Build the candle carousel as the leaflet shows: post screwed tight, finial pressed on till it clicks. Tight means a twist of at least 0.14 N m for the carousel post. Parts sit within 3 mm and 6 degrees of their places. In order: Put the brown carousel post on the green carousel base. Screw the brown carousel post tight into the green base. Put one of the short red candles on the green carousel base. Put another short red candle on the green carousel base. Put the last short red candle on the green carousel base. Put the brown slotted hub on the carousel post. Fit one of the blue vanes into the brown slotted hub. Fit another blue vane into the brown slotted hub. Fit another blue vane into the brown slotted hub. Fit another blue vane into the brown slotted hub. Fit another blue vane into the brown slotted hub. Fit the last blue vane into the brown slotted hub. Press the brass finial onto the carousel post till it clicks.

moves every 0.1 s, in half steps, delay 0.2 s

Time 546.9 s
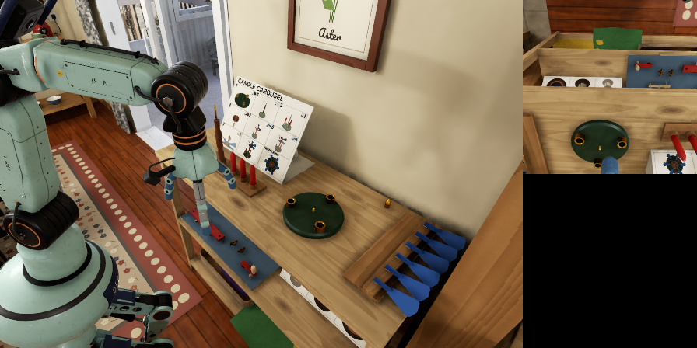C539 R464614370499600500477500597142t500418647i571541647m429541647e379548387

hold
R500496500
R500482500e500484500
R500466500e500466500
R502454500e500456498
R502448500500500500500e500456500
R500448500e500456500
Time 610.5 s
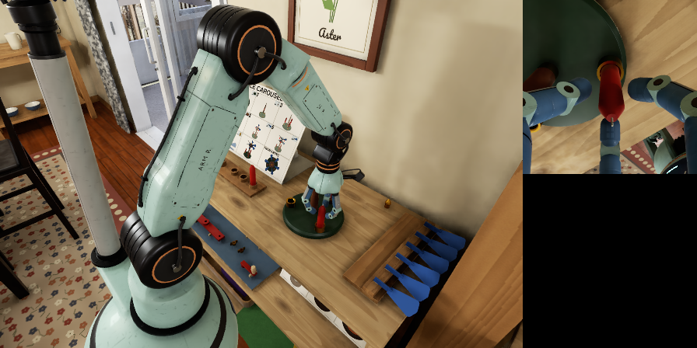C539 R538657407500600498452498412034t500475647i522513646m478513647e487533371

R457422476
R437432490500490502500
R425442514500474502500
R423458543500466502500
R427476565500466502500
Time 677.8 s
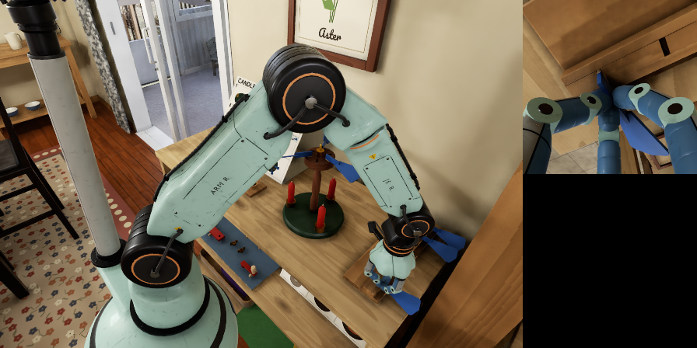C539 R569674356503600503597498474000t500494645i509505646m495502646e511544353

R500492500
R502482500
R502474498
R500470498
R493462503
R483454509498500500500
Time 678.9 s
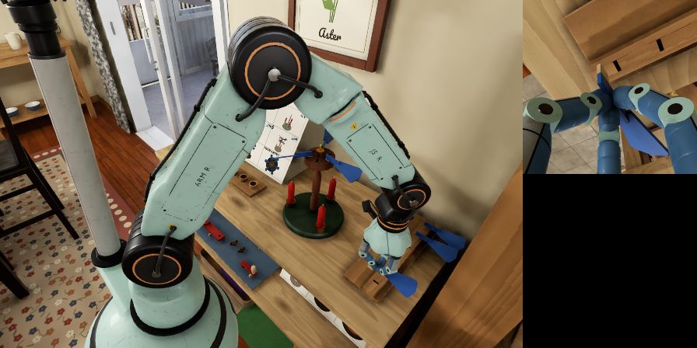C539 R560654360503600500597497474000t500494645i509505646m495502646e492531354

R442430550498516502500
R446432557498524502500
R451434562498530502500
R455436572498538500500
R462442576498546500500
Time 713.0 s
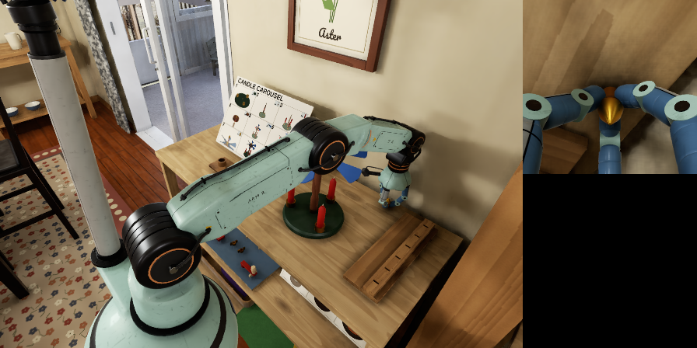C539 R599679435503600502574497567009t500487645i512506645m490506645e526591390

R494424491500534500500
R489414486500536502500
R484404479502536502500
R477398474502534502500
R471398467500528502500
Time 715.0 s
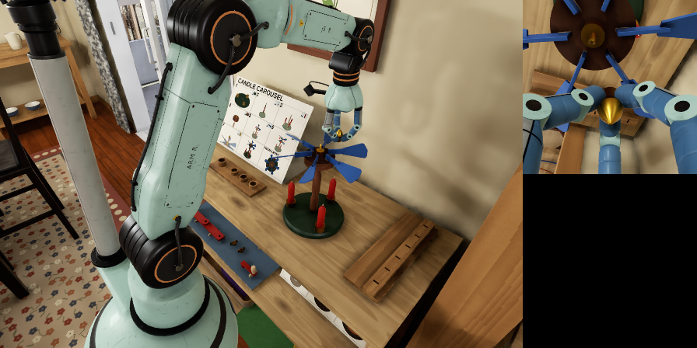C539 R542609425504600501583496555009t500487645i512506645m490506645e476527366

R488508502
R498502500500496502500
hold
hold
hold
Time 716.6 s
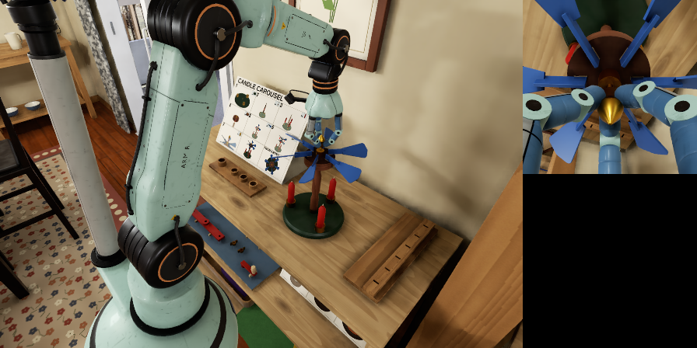C539 R536614426504600501579496561009t500487645i512506645m490506645e475527366

R498510500
hold
R500506500
hold
hold
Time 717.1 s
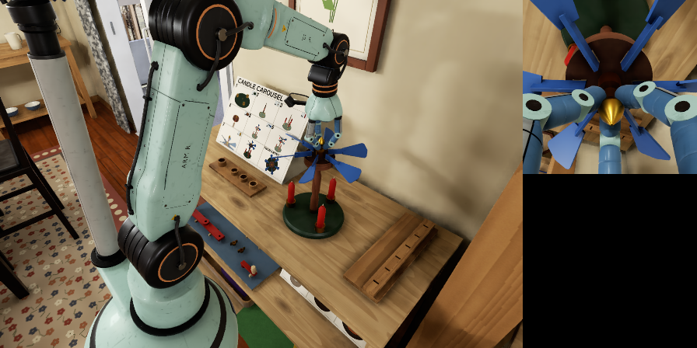C539 R536616426504600501579496561008t500488644i511507645m490506645e475527366

R500500500
hold
hold
hold
R500500500
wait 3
Rt500516491i478487485m522487484
Rt500505498i493496497m507496497
Rt500499500i501500500m499500500
Rt500497500i502501500m497501500
Rt500495500i504502500m495503500
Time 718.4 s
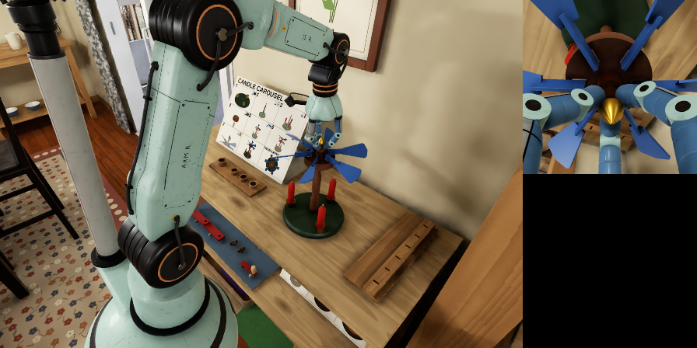C539 R536615426504600501579496561011t500486645i513508646m489507646e475527366

Rt500489501i508505500m489506500
Rt500492501m491505500
Rt500495501
R500498500t500496501i505502501m496503501
R500492500
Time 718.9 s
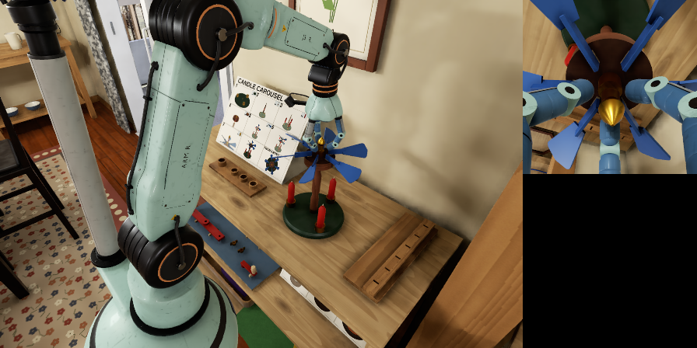C539 R536616426504600501579496561032t500476646i521512646m479512646e475527366

R498480500t500497500m498501500
R498456500
R493438493
R473434475
R455438458
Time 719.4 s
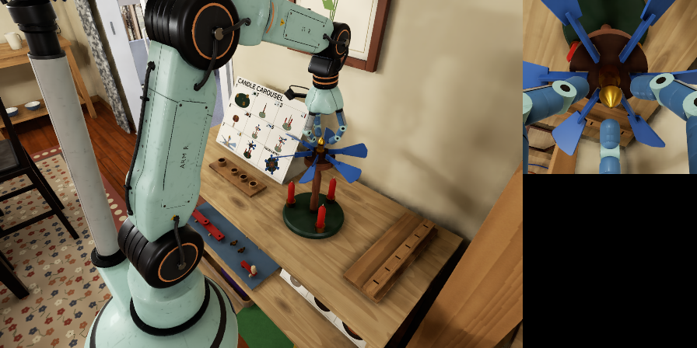C539 R536607426504600501579496561039t500472646i524514647m476514646e473526364

R450448452
R455462458
R468476471
R481486483
R493494493
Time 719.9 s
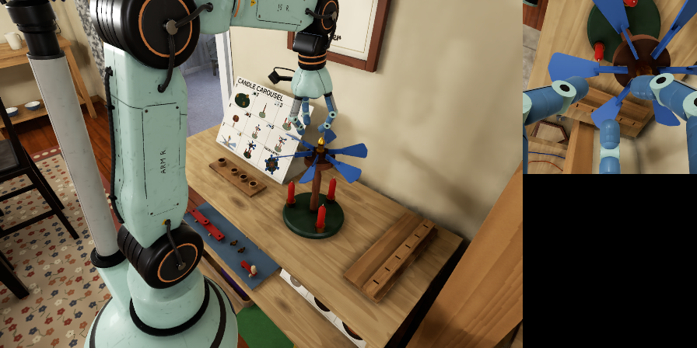C539 R524595415505600502579495561039t500472646i524514647m476514646e461521353

hold
hold
hold
hold
hold
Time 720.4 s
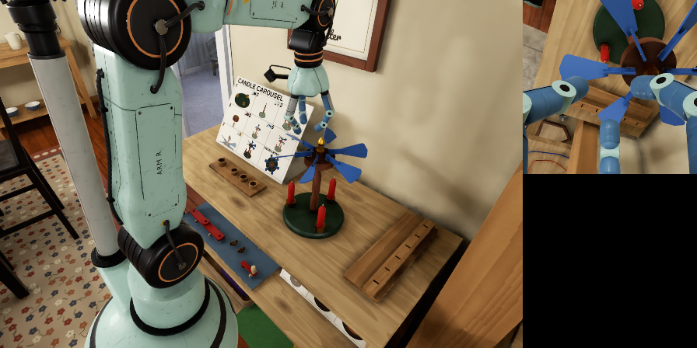C539 R524594414504600501579496561039t500472646i524514647m476514646e460521352

hold
hold
hold
hold
hold
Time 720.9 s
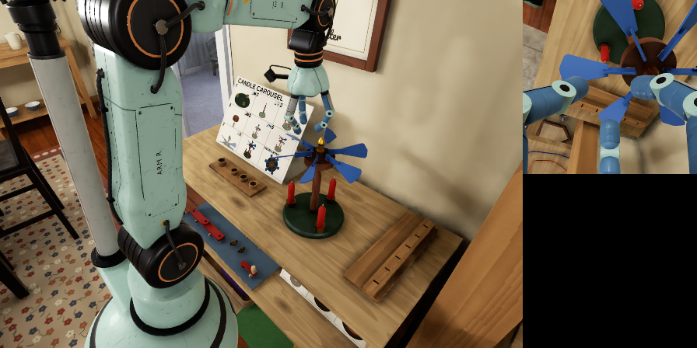C539 R524594414504600501579496561039t500472646i524514647m476514646e460521352

hold
hold
hold
hold
hold
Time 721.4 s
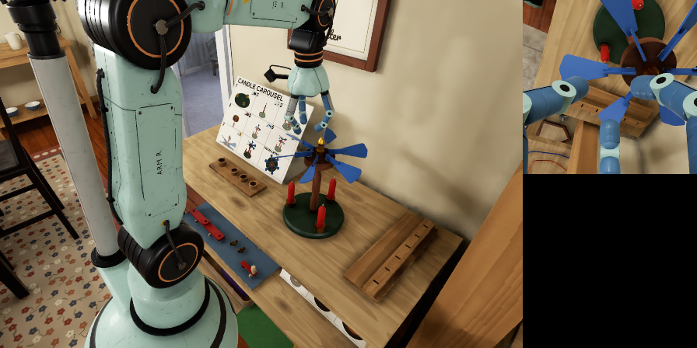C539 R524594414504600501579496561039t500472646i524514647m476514646e460521352

done
